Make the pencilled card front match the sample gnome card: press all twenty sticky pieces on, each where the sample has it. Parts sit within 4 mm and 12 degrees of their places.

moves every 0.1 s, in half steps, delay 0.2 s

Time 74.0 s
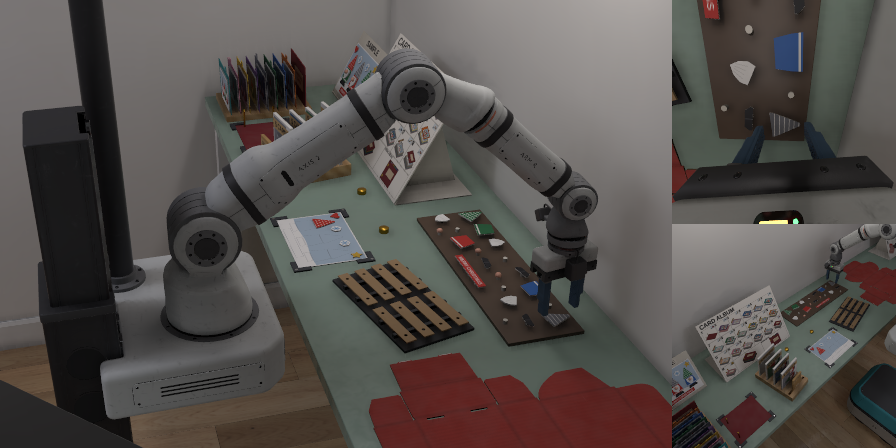C529 R603750618500600500592500540057e531635604

R500516500
R500508500
R500504500
hold
R500500500500500500488
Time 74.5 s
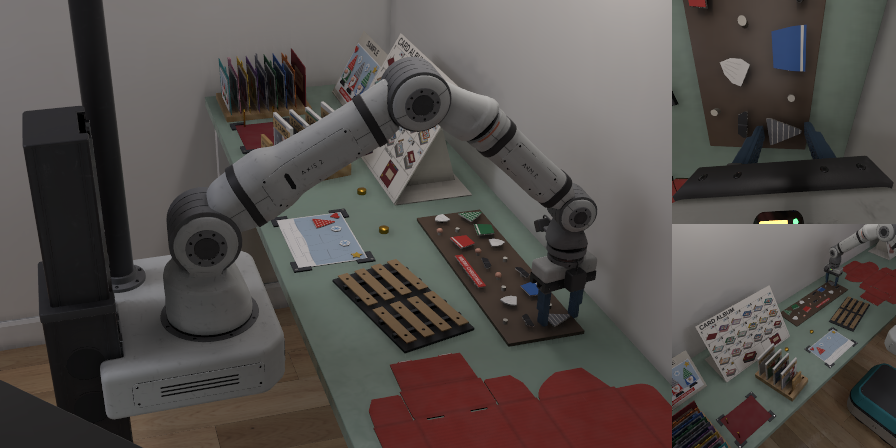C529 R603755619500600500591500541057e532637604

hold
hold
hold
R497498499500500500497
hold
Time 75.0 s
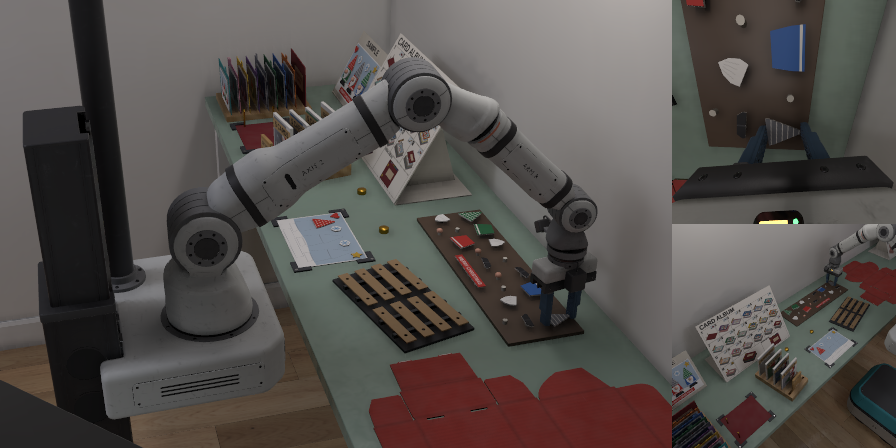C529 R603755619500600500591500541046e532637604

hold
R500500500
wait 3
R500486500
R498474501
R485472510
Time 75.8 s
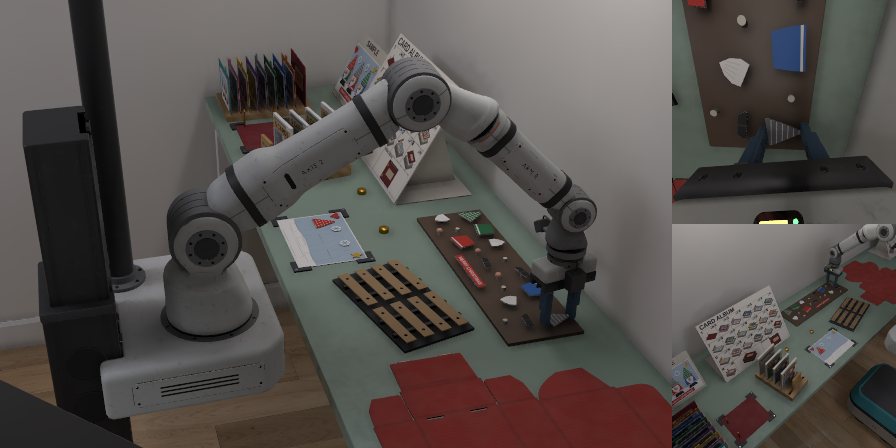C529 R603755619500600500591500541046e532637604

R470482523500502500500
R451488540
R433492553500502500500
R418496563500504500500
R410500570
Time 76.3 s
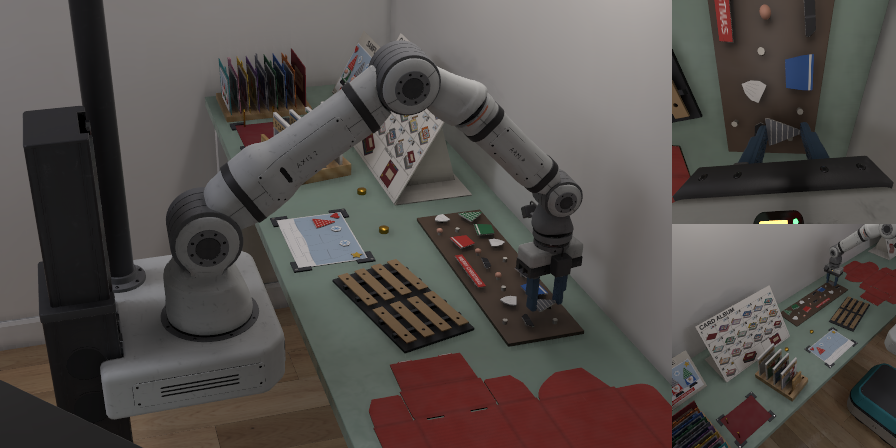C529 R596750625500600500592500540046e527631606

R407500571501504502500
R407500571
R407500571501504502500
R407500571
R407498571500504500500
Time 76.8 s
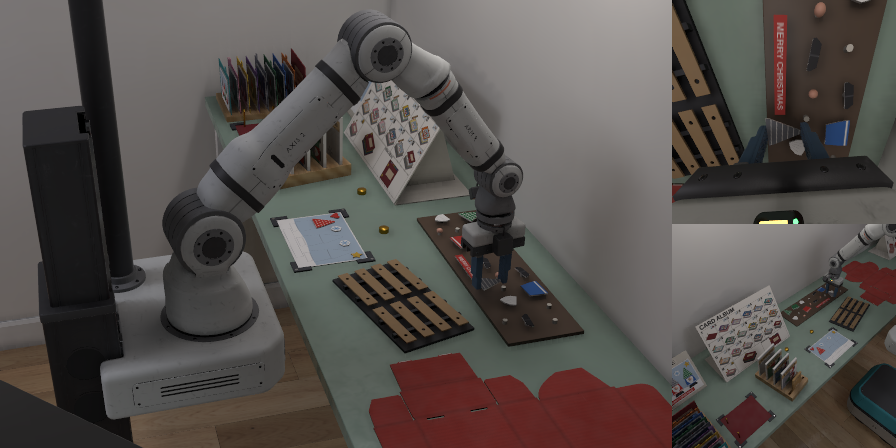C529 R569750644500600500593500536046e514620618

R407500571
R408500573501504502500
R407500571
R407498571501504502500
R407500571
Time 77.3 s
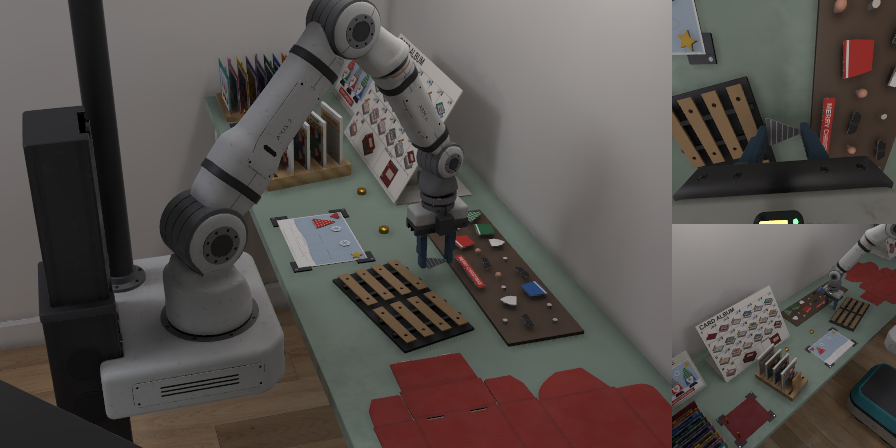C529 R545750663500600500594500533046e501615629

R408500573501502502500
R407500571501504502500
R407498571
R407500571500504500500
R410500570
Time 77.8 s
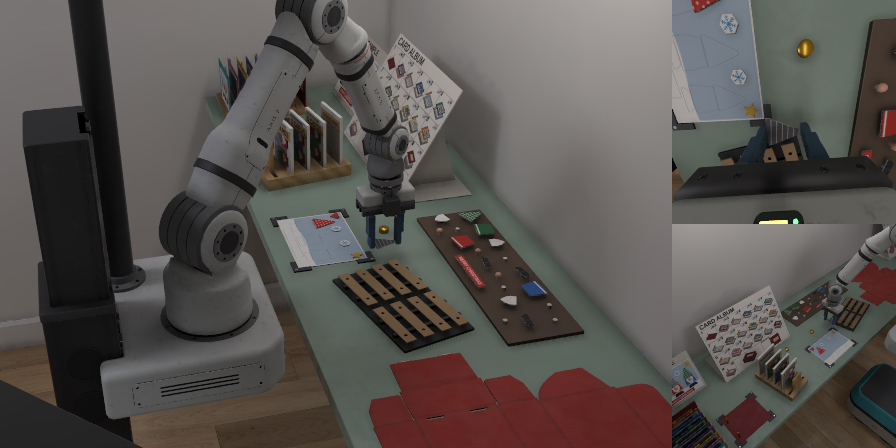C529 R521749682500600500595500530046e488614640

R417500566501502502500
R431504554503502501500
R447510540
R466518525501502502500
R483520514
